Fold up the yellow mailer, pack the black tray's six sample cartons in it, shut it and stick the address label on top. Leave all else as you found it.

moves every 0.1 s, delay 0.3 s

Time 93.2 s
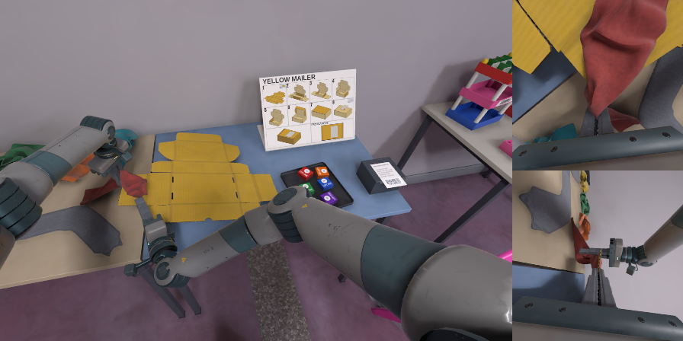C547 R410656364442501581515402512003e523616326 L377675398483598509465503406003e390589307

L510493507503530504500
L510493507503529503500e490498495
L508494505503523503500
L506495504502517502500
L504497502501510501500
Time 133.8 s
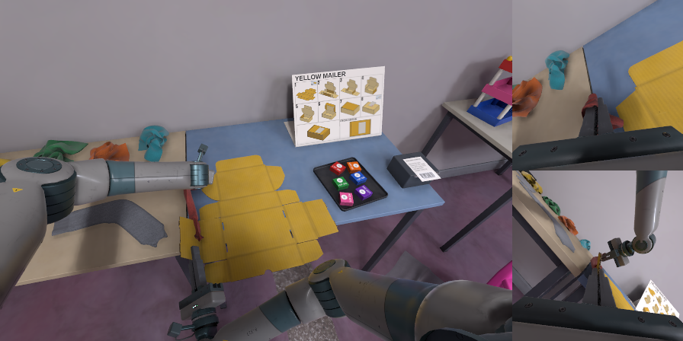C546 R454676336470492595579442520002e547647297 L436677412469569565594534509004e406585317

R508498500492500533500e504505491 L499499506
R508498500492500533500e504505491 L499498506
R509499500492500533500e504504491 L499498506
R509500500491500533500e504504491 L499498506
R509501500492500531500e504504492 L499499506
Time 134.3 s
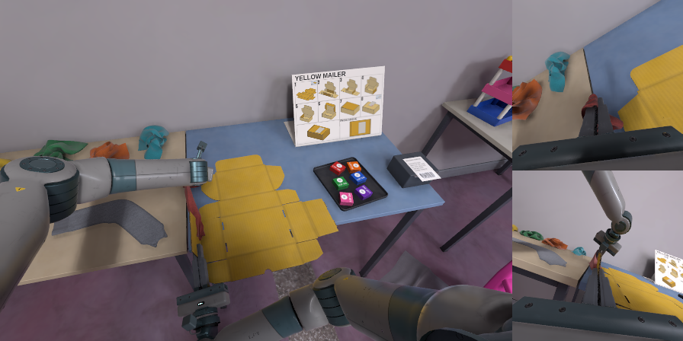C546 R457675337475489596596490524002e549650293 L436676415469569565594534510004e407585318

R506501500494500522500 L499499505
hold
R502500498
hold
hold
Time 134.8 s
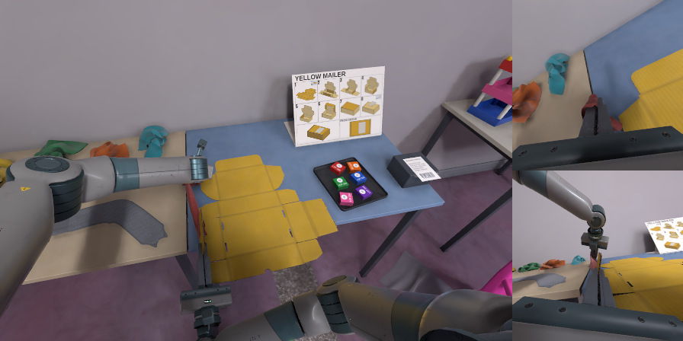C546 R460675338479490597592530523002e550651290 L435677417469569566594533510004e409585318

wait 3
L499499501
L497499507
L496499514
L495498519
L495498520
L494497521
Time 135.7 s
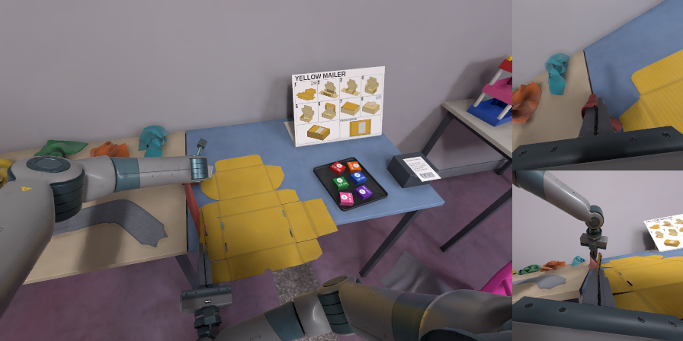C546 R460675338479490597592531523002e551651290 L435677418469569565594533510004e410586318

L493497521
L495496516
L496496510
hold
hold
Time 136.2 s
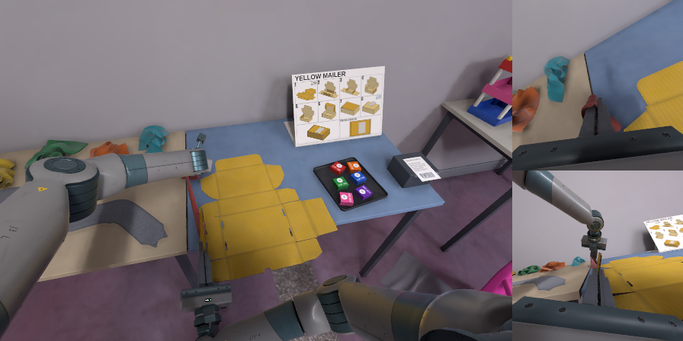C546 R460674339479489597592531523002e550651291 L433677426468569565594533510004e416588319

hold
R502503492497500504500 L496496506
R503503492496500508500 L496496509
R504503491495500512500 L496496511
R504504491495499512500 L495496511
R504504491495499512500 L495495511
